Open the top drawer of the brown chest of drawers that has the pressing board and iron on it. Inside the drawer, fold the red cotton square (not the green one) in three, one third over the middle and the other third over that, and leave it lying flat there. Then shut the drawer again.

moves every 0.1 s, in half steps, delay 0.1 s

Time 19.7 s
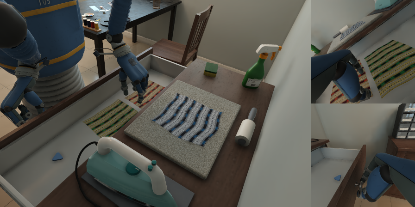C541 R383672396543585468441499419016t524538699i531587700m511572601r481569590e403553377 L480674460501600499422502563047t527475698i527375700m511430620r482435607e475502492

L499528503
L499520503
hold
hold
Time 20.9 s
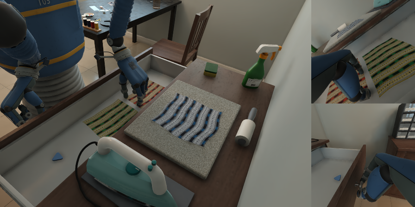C541 R383672396543585468441499419016t524538699i531587700m511572601r481569590e403553377 L480678460500600499423500563043t526473698i527380699m511430619r482435606e476507492

Lt501484498i501510499m500501495r500500495
Lt501486498i501509499m500500495r500500495
L501504502t500490499i500507500m500500495
Lm500500495r500499496
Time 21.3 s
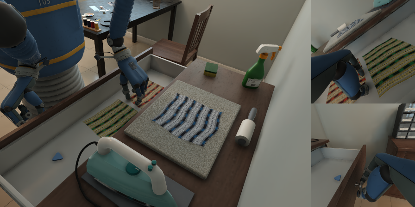C541 R383672396543585468441499419016t524538699i531587700m511572601r481569590e403553377 L480678460500600499423501563021t527458696i528392698m511431612r482435599e476507491

Lt500493500i500505500m500500495r500499496
L501504502t500495500i500503500m500500495r500499496
Lt500495500i500503500m500500495r500499496
Lm500499496r500499496
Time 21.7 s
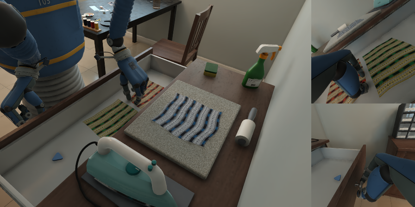C541 R383672396543585468441499419016t524538699i531587700m511572601r481569590e403553377 L480678460501600499423501564013t527453696i528397698m511431605r482434594e476507491

L502504499t500495500i500502500m500498498r500498497
Lt501493499i501504499m500498498
Lt500495500i500501500m500498499r499498499
L501504502t501493499i501505499
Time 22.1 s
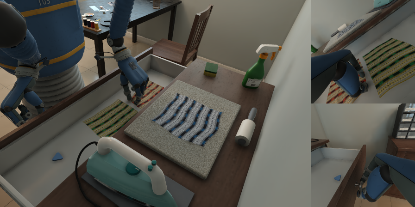C541 R383672396543585468441499419016t524538699i531587700m511572601r481569590e403553377 L481678460500600499423501564010t527450696i529400698m511429602r482432590e476507492

L501504502t501493499i501505499
Lt501492498
Lt500497500i500501501m500500499
Lt500497500i500502500
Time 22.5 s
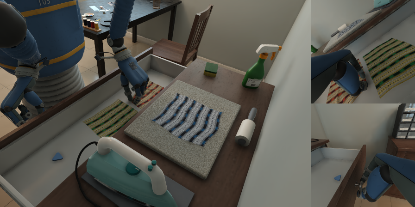C541 R383672396543585468441499419016t524538699i531587700m511572601r481569590e403553377 L481678460501600499423501564001t527443695i530404697m511428601r481431590e477507491

L500502500t500496500i500504500
Lt500495499m500500501
Lm500500501
Lt500495499i500504499
